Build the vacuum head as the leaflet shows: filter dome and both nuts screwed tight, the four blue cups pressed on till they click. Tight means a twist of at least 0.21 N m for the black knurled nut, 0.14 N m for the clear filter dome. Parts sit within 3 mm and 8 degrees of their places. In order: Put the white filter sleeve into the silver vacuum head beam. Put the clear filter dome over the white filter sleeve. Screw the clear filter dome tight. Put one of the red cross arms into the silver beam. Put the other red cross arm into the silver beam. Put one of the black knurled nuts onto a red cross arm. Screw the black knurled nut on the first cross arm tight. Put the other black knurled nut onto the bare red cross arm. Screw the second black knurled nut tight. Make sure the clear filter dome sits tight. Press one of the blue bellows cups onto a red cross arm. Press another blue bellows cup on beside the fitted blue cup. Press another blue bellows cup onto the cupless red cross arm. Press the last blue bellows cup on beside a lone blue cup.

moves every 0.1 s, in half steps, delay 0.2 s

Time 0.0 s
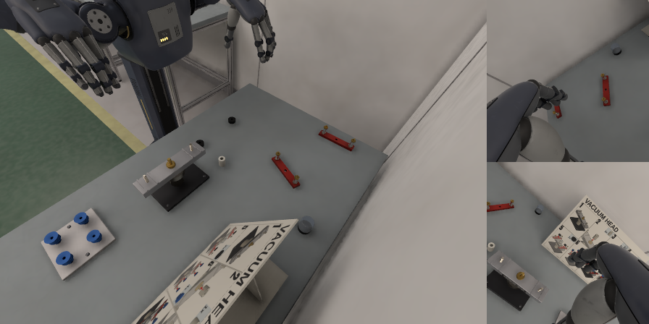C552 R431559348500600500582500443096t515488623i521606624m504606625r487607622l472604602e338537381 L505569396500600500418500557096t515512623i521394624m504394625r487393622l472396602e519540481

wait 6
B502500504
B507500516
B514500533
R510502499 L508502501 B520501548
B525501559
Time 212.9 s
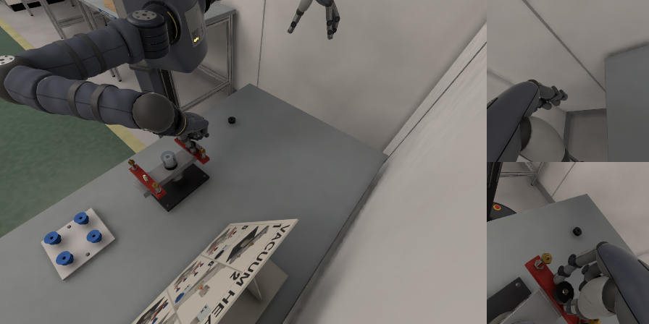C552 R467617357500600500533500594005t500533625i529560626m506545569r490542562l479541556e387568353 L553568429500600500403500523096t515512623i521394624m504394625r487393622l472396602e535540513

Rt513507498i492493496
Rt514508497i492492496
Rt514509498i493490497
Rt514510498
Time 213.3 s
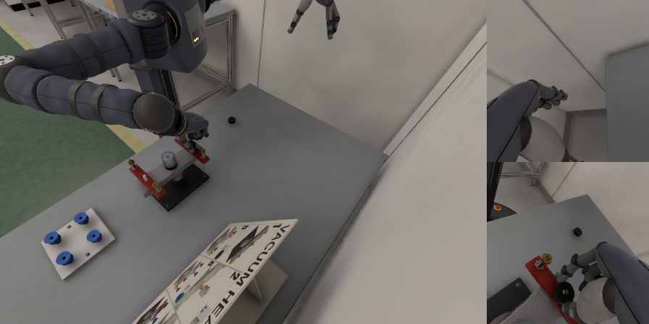C552 R467618357500600500533500594009t503530624i523564626m506545569r490542562l479541556e387568353 L553568429500600500403500523096t515512623i521394624m504394625r487393622l472396602e535540513

Rt509498501i496501500
Rt509495501i498504500
Rt509494501i499506500
Rt503497500i503504500
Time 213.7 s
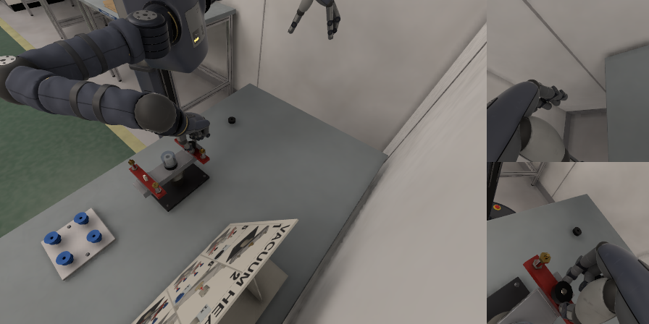C552 R468618357501600500533500594012t507528624i516565626m506545569r490542562l479541556e388568353 L554569429500600500403500523096t515512623i521394624m504394625r487393622l472396602e535540513

Rt492500500i508501500
Rt486504500i513496500
Rt485507500i514492500
Rt491508500i509492500
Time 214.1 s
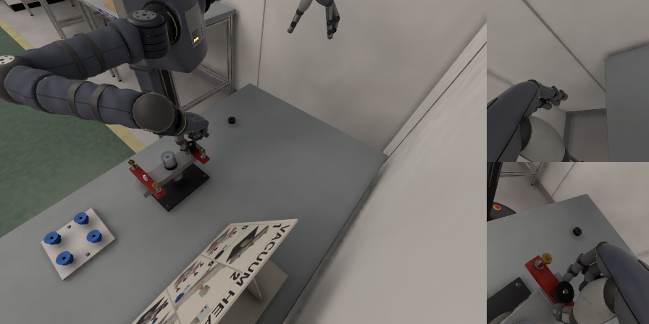C552 R467617357501600500534500594018t509524625i521569626m506545569r490542562l479541556e387568353 L553568429500600500403500523096t515512623i521394624m504394625r487393622l472396602e535540513

Rt500510500i501491499
Rt507512499i495489498
Rt509512499i493488497
Rt510507499i495492497
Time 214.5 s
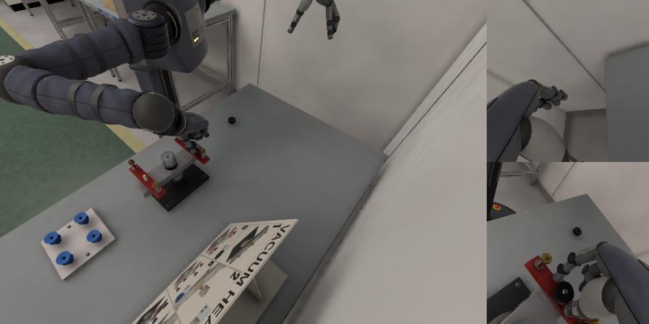C552 R467617357501600500534500594004t499533625i531559625m506545569r490542562l479541556e387568353 L553568429500600500403500523096t515512623i521394624m504394625r487393622l472396602e535540513

Rt510506499i495493497
Rt511506499i494493497
Rt512506499i493494497
Rt513506498i493493497
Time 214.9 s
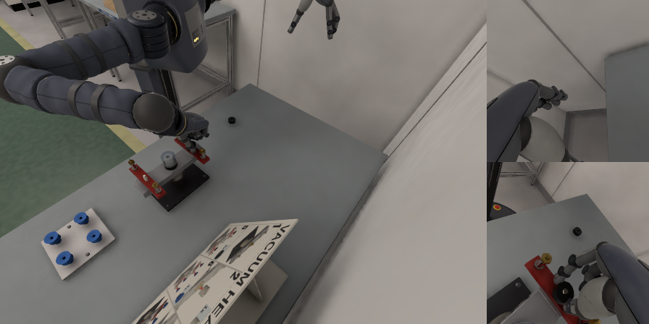C552 R467618357500600500534500594004t501534624i528559625m506545569r490542562l479541556e387568353 L553568429500600500403500523096t515512623i521394624m504394625r487393622l472396602e535540513

Rt515506498i493493497
Rt515507498i493492497
Rt516508498i494492497
R504498498
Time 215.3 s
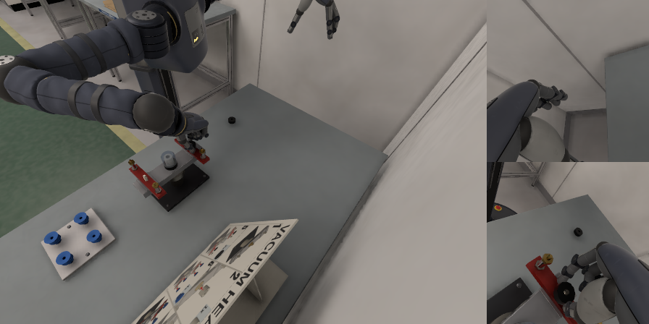C552 R467618357500600500533500594008t502531623i522562626m506545569r490542562l479541556e387568353 L553568429500600500403500523096t515512623i521394624m504394625r487393622l472396602e535540513

Rt512507499i497494498
Rt511500500i497501499
Rt511494501i497506500
Ri498505500
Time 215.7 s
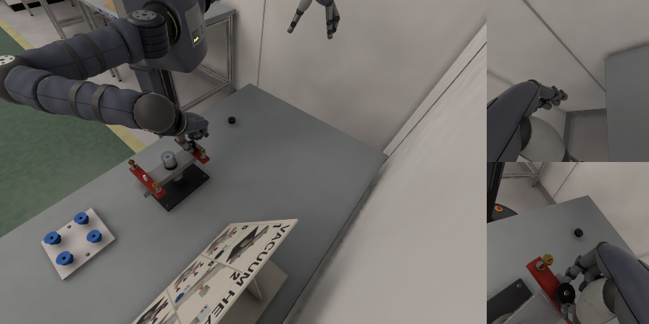C552 R467618358500600500532500595011t504528623i518564625m506545569r490542562l479541556e387568353 L553568429500600500403500523096t515512623i521394624m504394625r487393622l472396602e535540513

hold
hold
hold
hold
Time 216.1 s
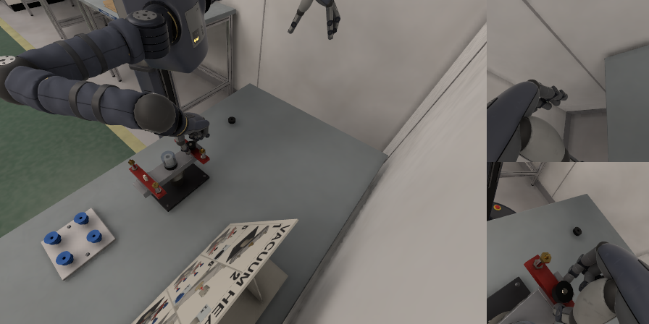C552 R468618357500600500533500594019t514523624i515570626m506545569r490542562l479541556e387568353 L553568429500600500403500523096t515512623i521394624m504394625r487393622l472396602e536540513

Rm500500502r500500501
Rm500499504r500499503l500500502
Rm500500503
Rt501498500i500502500m500500502r500499503
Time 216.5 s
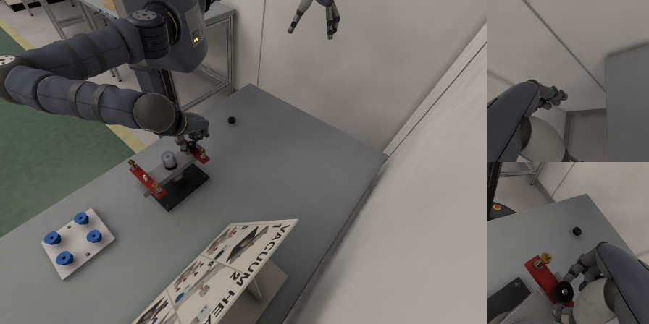C552 R468618357501600500534500594020t514523624i515570626m506545570r490542563l479541556e387568353 L553568429500600500403500523096t515512623i521394624m504394625r487393622l472396602e535540513

Rm500500502l500499501
R500502500
Rl500499501
Rm500499501
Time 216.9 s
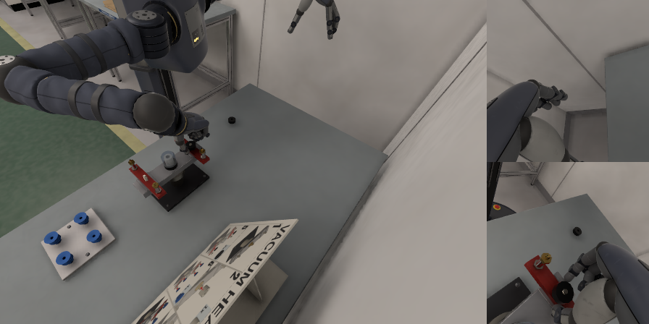C552 R468618357501600500534500594022t515521624i515572626m506544573r490540566l478540558e387568353 L553568429500600500403500523096t515512623i521394624m504394625r487393622l472396602e535540513

R500502500
Rl501500501
hold
hold
hold
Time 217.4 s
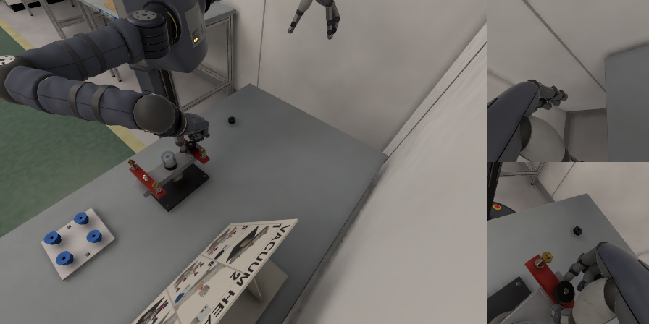C552 R467618357501600500534500594022t515521624i515572626m506543574r490540566l479539559e387568353 L553568429500600500403500523096t515512623i521394624m504394625r487393622l472396602e535540513

R500502500
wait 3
R500502502
hold
hold
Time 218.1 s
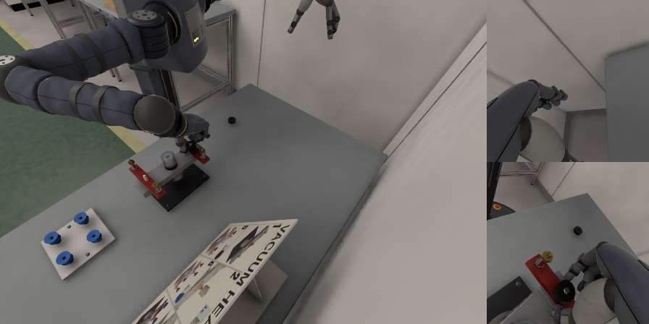C552 R468619357501600500534500594022t515521624i515572626m506543574r490540566l479539559e387568353 L553568429500600500403500523096t515512623i521394624m504394625r487393622l472396602e535540513

hold
R500498500
R500496500
hold
R498496500
R498496500
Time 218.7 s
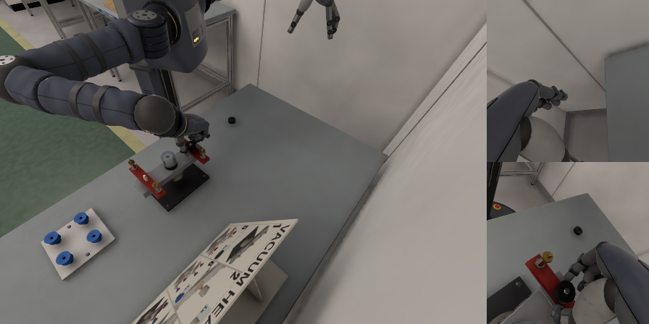C552 R468618357501600500534500594022t515521624i515572626m506543574r490540566l479539559e387568353 L553568429500600500403500523096t515512623i521394624m504394625r487393622l472396602e535540513

R500496500
hold
R500498500
hold
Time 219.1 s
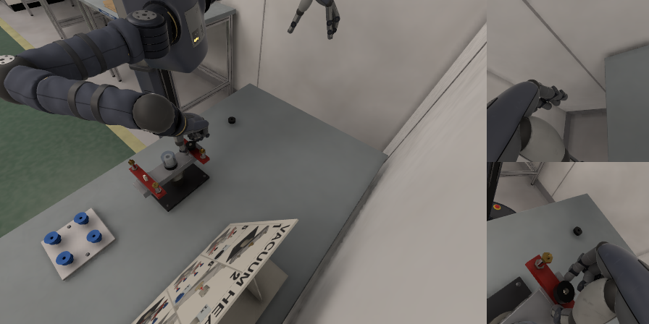C552 R467618357501600500534500594022t515521624i515572626m506543574r490540566l479539559e387568353 L553568429500600500403500523096t515512623i521394624m504394625r487393622l472396602e535540513

hold
Rt500503500i500495500
Rt500504500i500494500
Ri500494500
Rt500504501i500494500
Rt500503500i500499499
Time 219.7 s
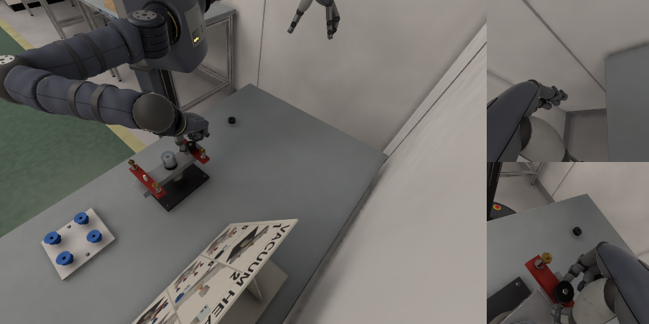C552 R467617357501600500534500594017t515524624i515568626m506543574r490540566l479539559e387568353 L553568429500600500403500523096t515512623i521394624m504394625r487393622l472396602e535540513

Rt500504500i500499499
Rt500502499i500496499
Rt500506499i501490499m500500499r500500499l500500499
Rt501511497i502486497m500500497r500500497l500500497
Rt500513497i502484496
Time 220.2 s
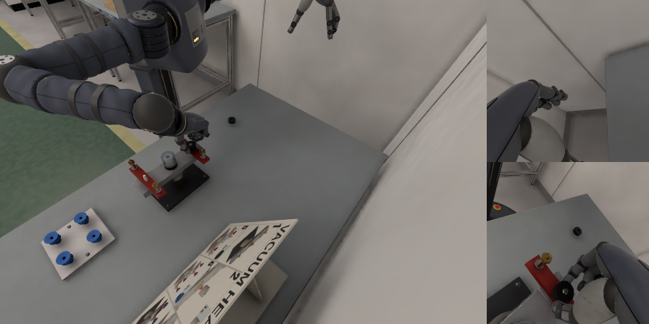C552 R467618357501600500534500594014t515527624i515567626m506543574r490540566l479539559e387568353 L553568429500600500403500523096t515512623i521394624m504394625r487393622l472396602e535540513

Rm500500497r500500497
Rm500500497r500500497l501500498
Rt501513497m500500497l501501498
R500500500m500500497r500500497l501501498
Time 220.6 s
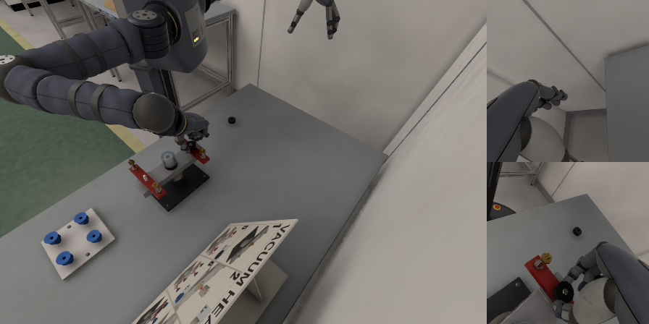C552 R467617357501600500534500594012t515527624i515565626m507544570r490540563l479540556e387568353 L553568429500600500403500523096t515512623i521394624m504394625r487393622l472396602e535540513

Rm500500497r500500497l500500498
hold
Rm500500497r500501497l500500498
hold
Rm500500497l500501498
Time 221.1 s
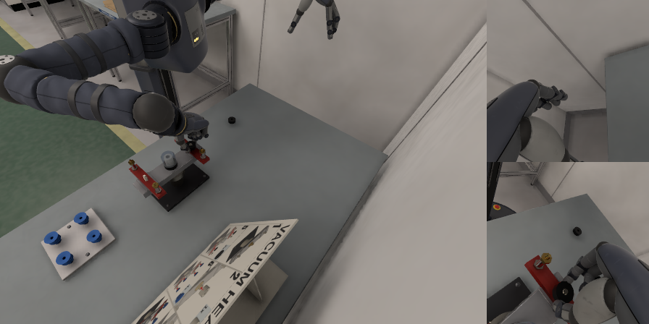C552 R467617357501600500534500594012t516527624i515565626m507544566r490541558l479540553e387568353 L553568429500600500403500523096t515512623i521394624m504394625r487393622l472396602e535540513

hold
R500500500500502500500m500501498r500501499l500501499
R500500500500512500500
R500500500500524500500
R500500500500530500500r499501499
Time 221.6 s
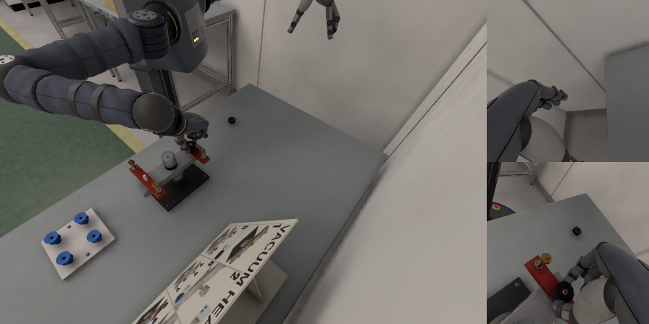C552 R467618357500600500537500593012t515527624i515565626m507544563r490542557l478541551e386567353 L553568429500600500403500523096t515512623i521394624m504394625r487393622l472396602e535540513

R500500500500530500500
R500500500500530500500
R500500500500530500500
R500500498500532498500t507513497
